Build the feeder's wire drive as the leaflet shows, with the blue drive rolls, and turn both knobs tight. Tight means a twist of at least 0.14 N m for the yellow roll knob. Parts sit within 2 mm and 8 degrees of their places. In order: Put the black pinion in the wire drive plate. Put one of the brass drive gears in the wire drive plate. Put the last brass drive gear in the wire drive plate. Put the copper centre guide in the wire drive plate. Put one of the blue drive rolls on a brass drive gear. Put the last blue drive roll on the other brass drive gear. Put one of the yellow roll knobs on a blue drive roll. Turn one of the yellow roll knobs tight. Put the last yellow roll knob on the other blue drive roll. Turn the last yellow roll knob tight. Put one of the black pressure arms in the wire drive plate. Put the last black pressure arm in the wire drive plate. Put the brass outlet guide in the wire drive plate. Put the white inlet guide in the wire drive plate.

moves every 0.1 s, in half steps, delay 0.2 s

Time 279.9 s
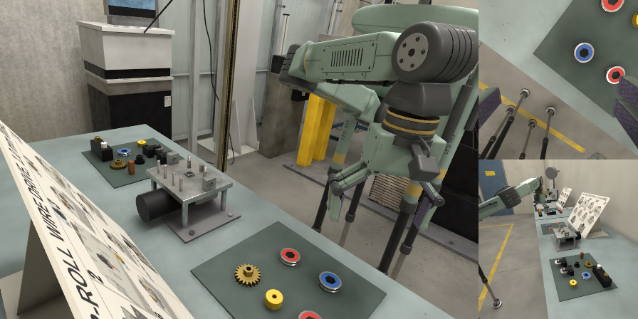C525 R558565343500600500401501514120e539523430

hold
B504499500
B514495500
B528490500
B541486500
B550483500
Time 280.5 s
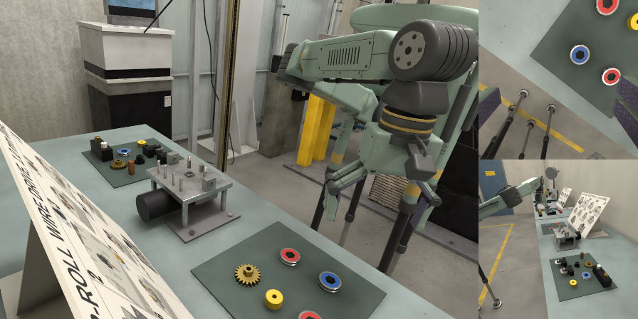C525 R555565342500600499401500514120e536523429

B555481500
B555481500
B551483500
B544485500
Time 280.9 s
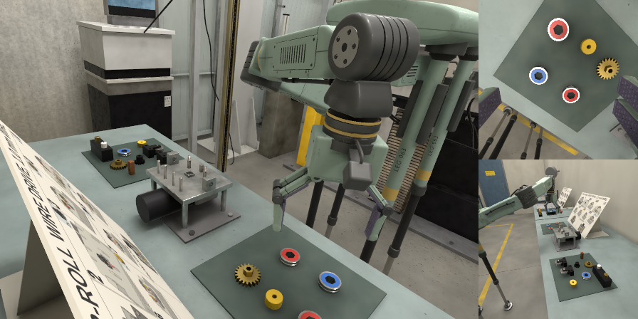C525 R532565334500600500401501514120e516523422

B533489500
B520493500
hold
hold
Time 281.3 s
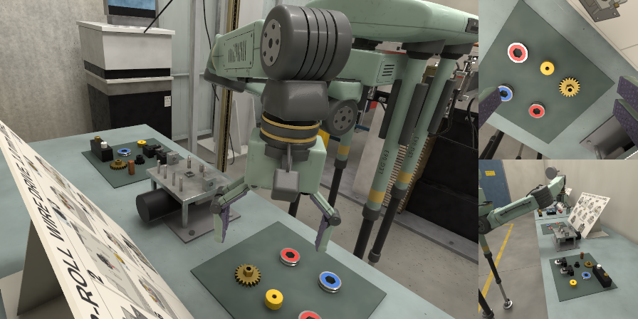C525 R514566327501600500401501514120e496523414

hold
hold
hold
hold
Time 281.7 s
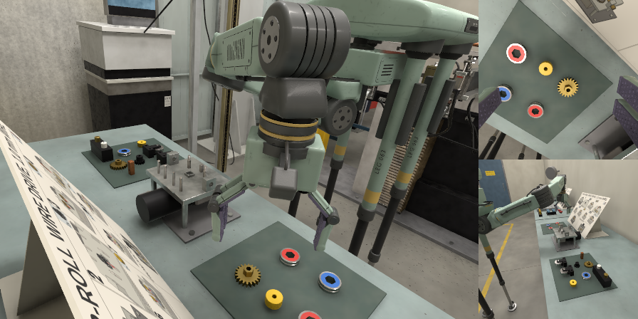C525 R514565327500600500401500514120e495523414

hold
R489486514498502503500
R477474533495504506460
R459478557488506511460
R445490576486508514460
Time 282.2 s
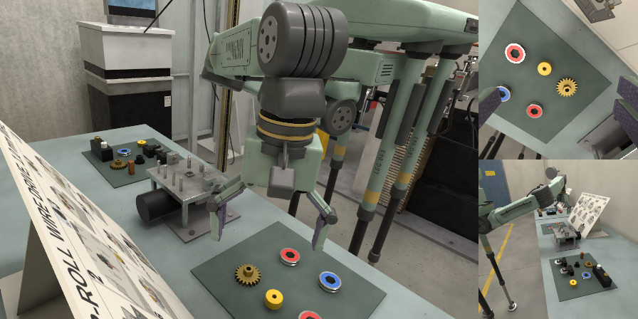C525 R513564328500600499401500515120e494522415

R437496585485508516460
R436496587485508516460
R436498587485510516460
R436498587485510516460
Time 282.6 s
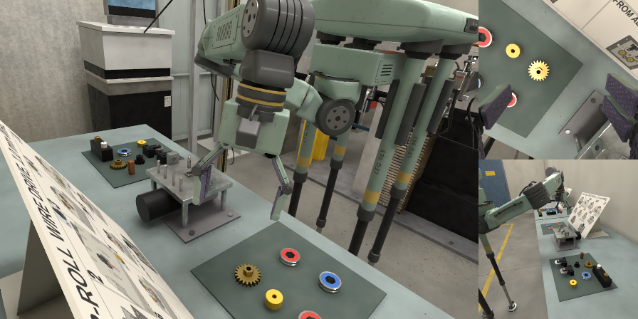C525 R502561344489599489403491520097e488519437

R435498588486510517460e496516617
R435498588486510517463
R435500588486508514500
R436502587488508511500
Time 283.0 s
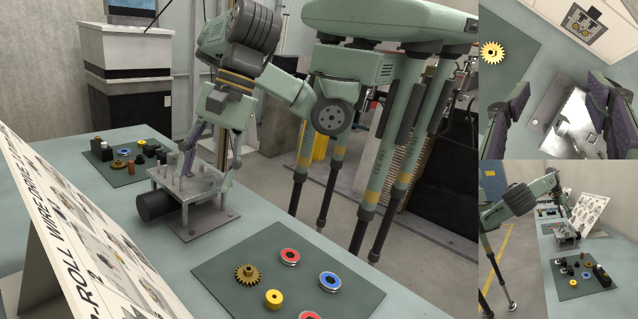C525 R488561363475594478406482529060e486520463

R436504587491510508500
R436506590493510505500
R437510588495508503500
R439512587496508499500
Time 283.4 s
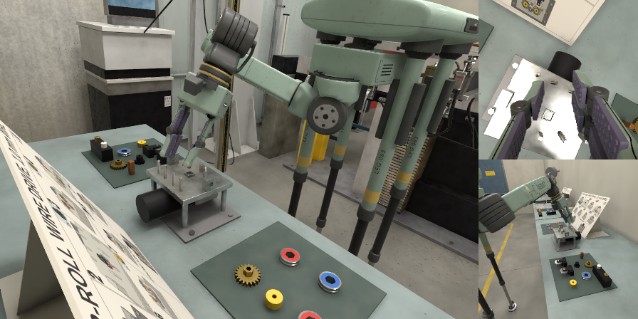C525 R474561383464589471410476538033e490526488

R436512590497510498500
R439512587497508498500
R437512588497508498500
R437514588498510496500
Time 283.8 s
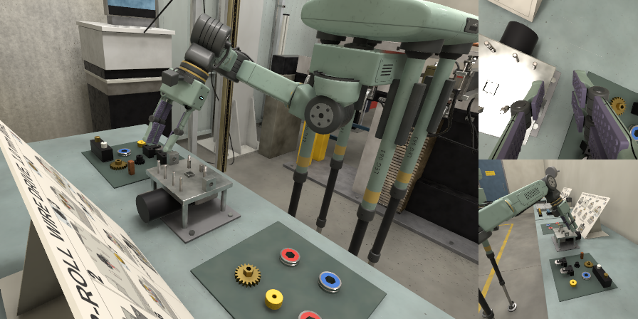C525 R460563402462588470413478544033e497535506

R437516588503510492500
R443518585508508486500
R460520563515506478500
R476520540521504473500e477484471
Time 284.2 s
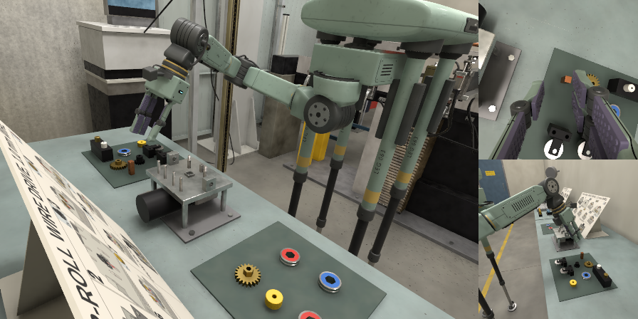C525 R446566422464589472415481550033e504542517

R486518524524504470500
R488520518524504470500
R491524518524502473500
R492528517522500476500e477472458
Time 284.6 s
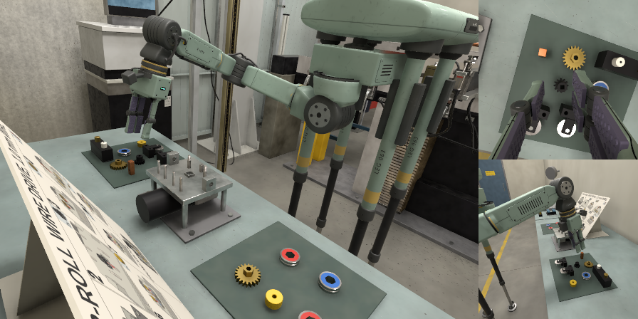C525 R440570432481597485414491551033e501539512

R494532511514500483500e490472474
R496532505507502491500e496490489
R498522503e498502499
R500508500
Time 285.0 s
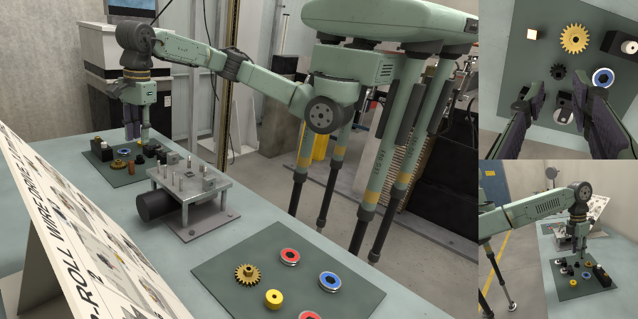C525 R438577436499600499414500551033e496534504

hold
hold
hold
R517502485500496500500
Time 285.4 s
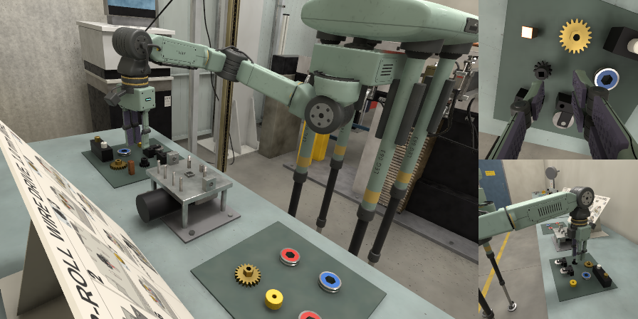C525 R438580436501600500414500552033e496534503

R535506469500494500500
R544514458500494500500
R542522460500494500500
R527534476
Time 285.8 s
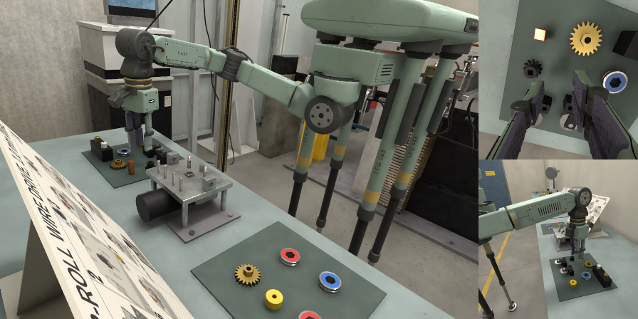C525 R442580433500600500413500550033e496534503

R510540490500498500492
R500536500
R500526500
hold
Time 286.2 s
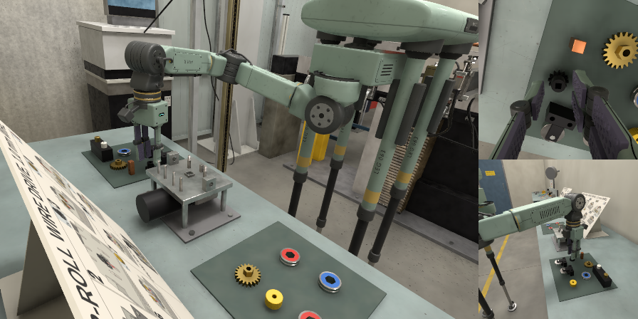C525 R448587427500600501412500547033e495536503

hold
R499500502500500500482
hold
hold
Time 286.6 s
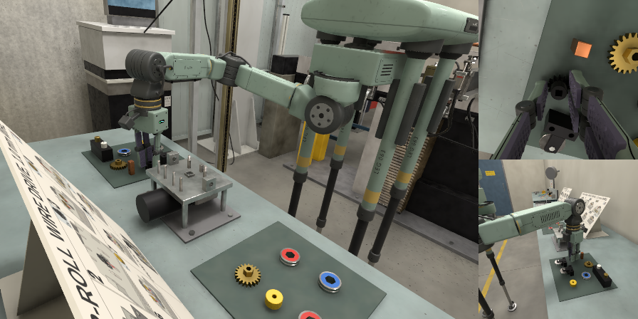C525 R448590427500600501412500547025e495538503

hold
hold
hold
R500498500
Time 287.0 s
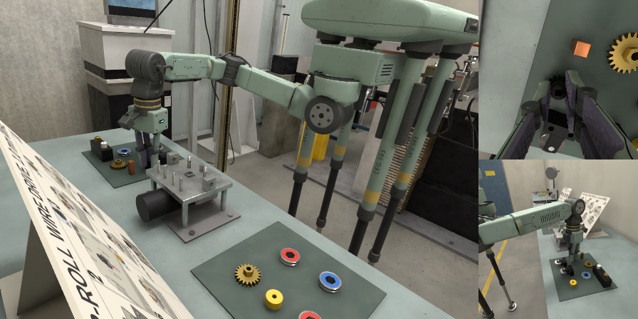C525 R447590427500600501412500547016e495538503

R500482500
R500464500
R502444497
R506430492500502500500
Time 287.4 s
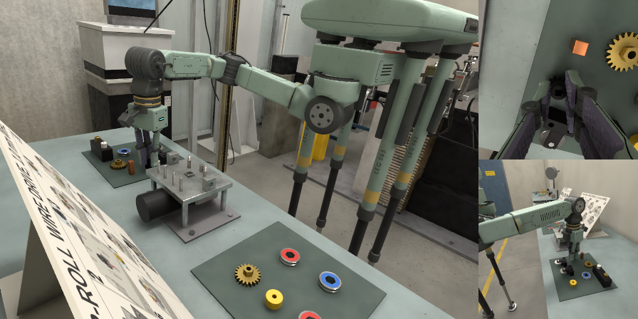C525 R447587427500600501412500547016e495537503

R522420482500504500500
R538418469500506500500
R551420456500510500500
R560428448500512500500
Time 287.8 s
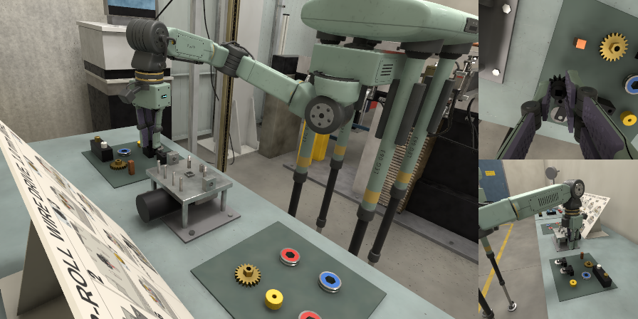C525 R451572424500600500413499549016e495530501

R569444440500512500500
R575464435500514497500
R579482430500514497500
R579496430498514499500
